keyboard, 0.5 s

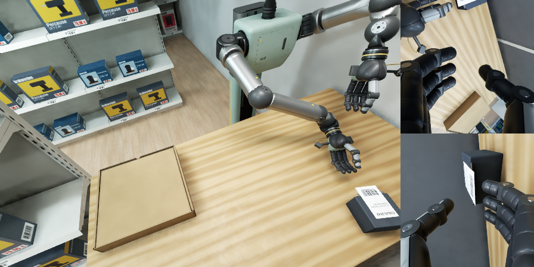R 535 702 376, 8 20 -98, -1 98 20, 38, tips 0 -27 145, 23 28 146, 0 29 146, -23 29 146. L 487 454 463, -14 82 -55, -22 -57 -79, 30, tips 0 25 145, 23 -23 146, 0 -23 146, -23 -23 146. Base. Camera 805, -9 74 66, 99 12 0

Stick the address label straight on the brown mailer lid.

R> d20 f18 s20 k2 x6 thumb 0 1 -1 index 0 -1 0 middle 0 -2 0 ring 0 -2 0 L> x1
